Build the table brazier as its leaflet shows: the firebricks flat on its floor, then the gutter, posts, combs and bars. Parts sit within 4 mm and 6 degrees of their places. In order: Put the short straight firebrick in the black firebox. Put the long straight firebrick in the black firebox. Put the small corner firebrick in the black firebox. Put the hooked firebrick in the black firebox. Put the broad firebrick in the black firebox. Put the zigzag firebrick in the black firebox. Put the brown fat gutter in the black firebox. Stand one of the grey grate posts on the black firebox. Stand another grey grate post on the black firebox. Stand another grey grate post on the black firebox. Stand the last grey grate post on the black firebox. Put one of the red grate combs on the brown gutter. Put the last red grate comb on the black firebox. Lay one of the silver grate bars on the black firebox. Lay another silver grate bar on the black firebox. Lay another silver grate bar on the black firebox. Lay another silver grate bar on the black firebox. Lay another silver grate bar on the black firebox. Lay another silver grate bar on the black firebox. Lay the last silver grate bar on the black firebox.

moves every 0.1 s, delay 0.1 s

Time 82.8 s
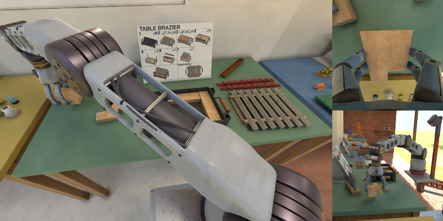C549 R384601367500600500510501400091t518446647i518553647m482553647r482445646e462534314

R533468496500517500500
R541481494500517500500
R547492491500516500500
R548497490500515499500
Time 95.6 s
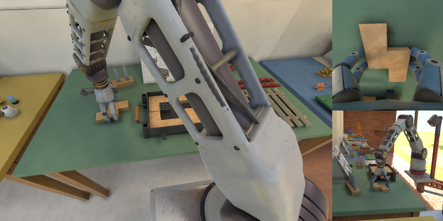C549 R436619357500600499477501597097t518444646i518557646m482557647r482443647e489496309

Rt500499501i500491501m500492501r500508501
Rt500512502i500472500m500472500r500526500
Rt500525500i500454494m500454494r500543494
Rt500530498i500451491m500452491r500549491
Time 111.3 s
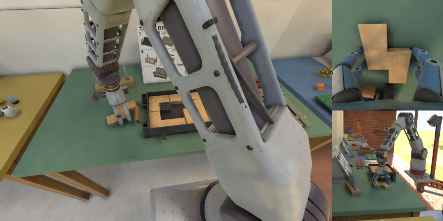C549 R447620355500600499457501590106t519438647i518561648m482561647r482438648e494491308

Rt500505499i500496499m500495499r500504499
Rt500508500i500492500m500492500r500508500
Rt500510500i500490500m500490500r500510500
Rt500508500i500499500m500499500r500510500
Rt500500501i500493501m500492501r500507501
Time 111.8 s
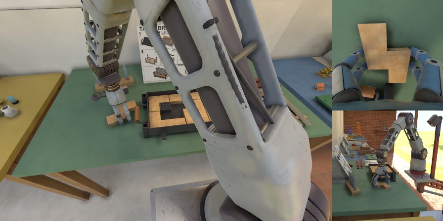C549 R447620355500600499457501590095t519445647i518556647m482556646r482445647e494491308

Rt500513501i500473500m500472500r500524500
Rt500525499i500455494m500455494r500541495
Rt500531497i500451491m500451491r500548491
Ri500453492
Rm500453492
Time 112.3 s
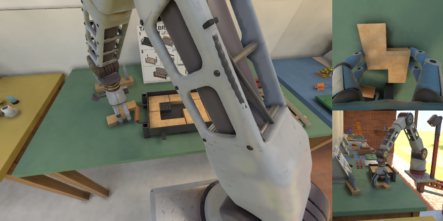C549 R447620355500600499457501590091t519446647i518553647m482553647r482446647e494491308

Ri500453492r500548492
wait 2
R500497500
R500493500
R500488500
R500486501
R500486501
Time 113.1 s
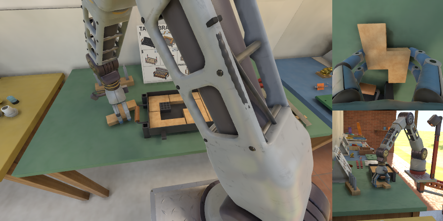C549 R447618355500600499457501590091t519446647i518553647m482553647r482446647e495490307

R499488501
hold
hold
R500498500
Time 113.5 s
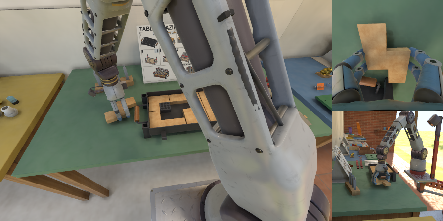C549 R447614355500600499457501590091t519446647i518553647m482553647r482446647e497488305

hold
hold
hold
R500497500
R500493499
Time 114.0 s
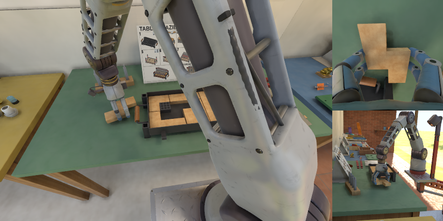C549 R447614355500600499457501590091t519446647i518553647m482553647r482446647e497488305

R500488499
R500483499
R500477500
R501471500
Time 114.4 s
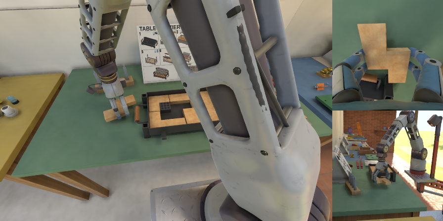C549 R447609355500600499457501590091t519446647i518553647m482553647r482446647e498486304

R506471499500501501500
R513474499500502500500
R522483498500503500500
R529492498500504500500
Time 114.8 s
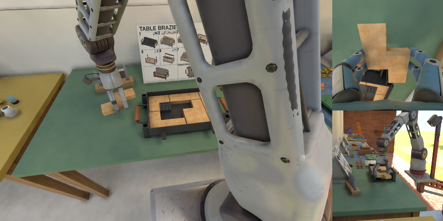C549 R450598355500600500458500591091t519446647i518553647m482553647r482446647e504481299

R533497497500505500500
R534499497500505500500
R534500497500504500500
R534501498500504499500
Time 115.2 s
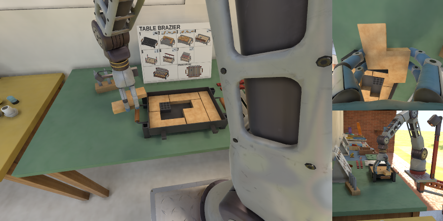C549 R463597354499600500465500593091t519446647i518553647m482553647r482446647e512477296

R534500498500504499500
R533499498500504500500
R533499498500505500500
R533499499500505500500
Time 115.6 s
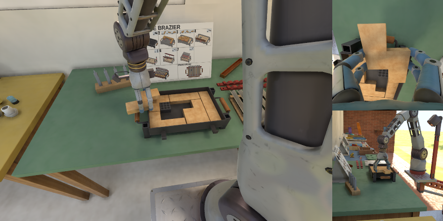C549 R477597353500600500470500595091t519446647i518553647m482553647r482446647e519474293

R532499499500504500500
R531499499500504499500
R531499498500504499500
R532498498500504500500
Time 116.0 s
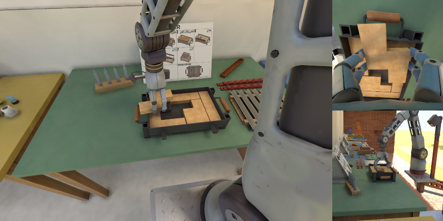C549 R491597352500600500477500597091t519446647i518553647m482553647r482446647e525471291

R533498498499505500500
R532499498499505499500
R529502499500504499500
R525506499500503500500
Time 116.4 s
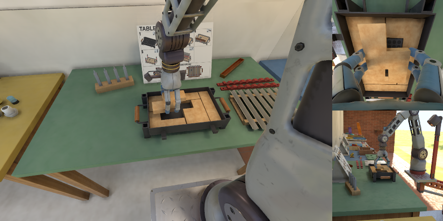C549 R505597351500600499483501599091t519446647i518553647m482553647r482446647e531470289

R515511499500502500500
R506514498
R501512499
R500507500
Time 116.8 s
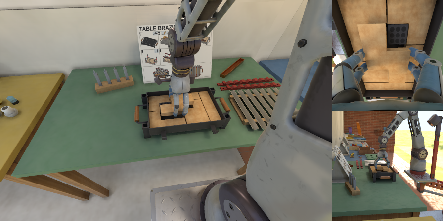C549 R512602351499600499486501599091t519446647i518553647m482553647r482446647e533470290

hold
hold
hold
hold
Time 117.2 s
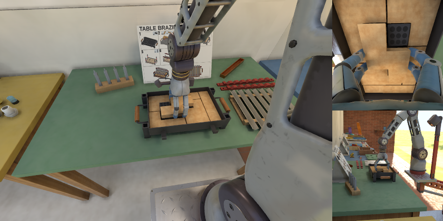C549 R512604351500600499486501599091t519446647i518553647m482553647r482446647e532471292

hold
R500500500
R500502500
R500504500
R500504500
R500505500
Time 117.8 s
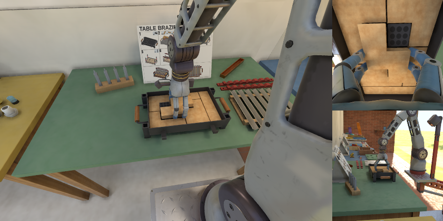C549 R512606351500600499486501599091t519446647i518553647m482553647r482446647e532471293

R500505500
R500504500
R500499500
hold
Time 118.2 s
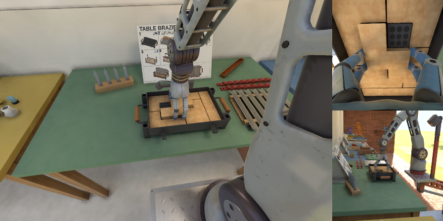C549 R511607351500600500486500599091t519446647i518553647m482553647r482446647e531471294

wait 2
R500499500
hold
R500500500t500518500i500471498m500471498r500531498
Rt500503500i500495500m500495500r500505500
Rt500499500i500501500m500501500r500499500
R500499500
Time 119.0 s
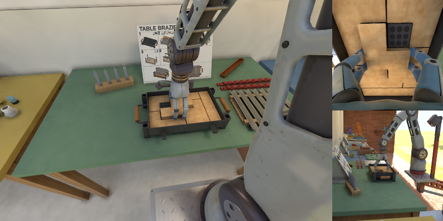C549 R512607351500600500486500599092t519445647i518554647m482554647r482445647e532471294

Rt500500501
Rt500499500i500500501m500500501r500500501
Rt500496499i500504500m500504500r500496500
Rt500494499i500508500m500508500r500493500
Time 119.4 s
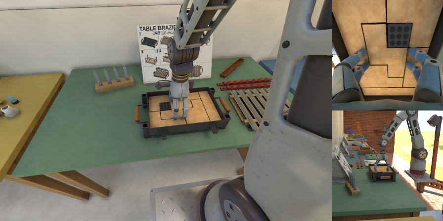C549 R511606351500600499486501599095t519444647i518555647m482555647r482444647e532471294

Ri500506500m500506500
Rr500498500
hold
hold
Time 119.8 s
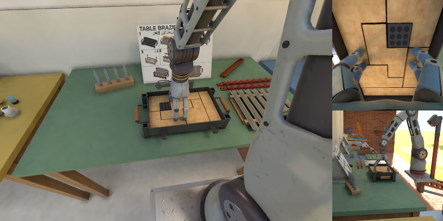C549 R511606351500600499486501599108t519438646i518562647m482562647r482438647e532471294

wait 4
R500496500
R501492500
R501485500
R502480501t500503501m500499500r500501500
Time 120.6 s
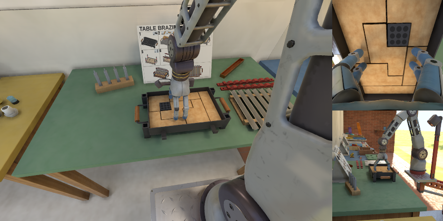C549 R512604351500600499486501599108t519438646i518562647m482562647r482438647e532471293

R505473505500498500500t500503500m500499500
R510469510500497500500t500508501i500492501m500492501r500508501
R513467514500496500500t499500500i500500499m500500499r500501500
R515467517501496500500t500502500i500498500m500498500r500502500
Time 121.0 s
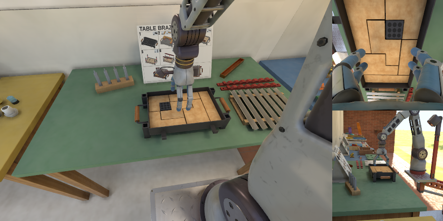C549 R515592354499600499483500599099t519444647i518559648m482558647r482442647e535469286

R514471516501497499500i500497499m500497499r500503499
R511476512500497499500
R507484508t500502500i500496500m500496500r500504500
R504491504500499500500t500501500i500497500m500496500r500504500
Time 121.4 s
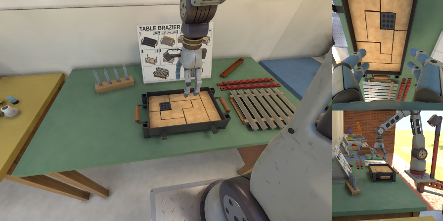C549 R520581360500600500478500598095t519444647i518556647m482555646r482445647e538467282

R502496501t500510501i500485501m500484501r500515501
Rt500501500i500498500m500499500r500501500
R500500500t500503500i500495500m500496500r500503500
Rt500497499i500506499m500507499r500493499
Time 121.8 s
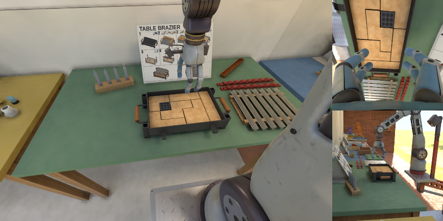C549 R521579360500600500478500598083t519449647i518548647m482548647r482453647e539467282

hold
hold
Ri500502500m500502500r500498500 B500499500
B500492500
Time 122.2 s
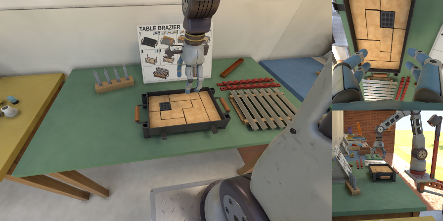C549 R521579360500600500478500598089t519447647i518552646m482552646r482448646e539467282

B500480500
B500465500
B500452501
B500443501
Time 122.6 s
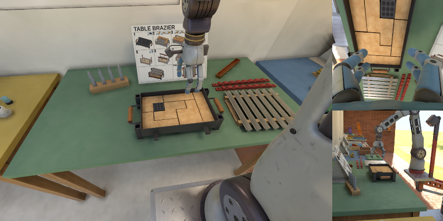C549 R521579360500600500478500598090t519447647i518553647m482553646r482447646e536467281

B500439501
B500439501
B500443501
B500450500
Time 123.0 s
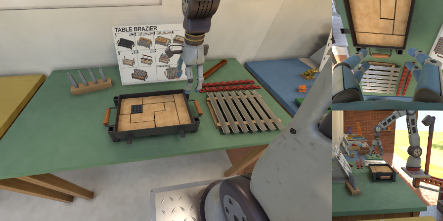C549 R521579360500600500478500598090t519447647i518553647m482553646r482447646e536467281

B500462500
B500475500
hold
hold
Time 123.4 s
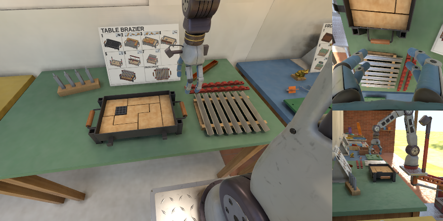C549 R521579360500600500478500598090t519447647i518553647m482553646r482447646e538467282

hold
hold
hold
hold
R502501504500499500500i500499500
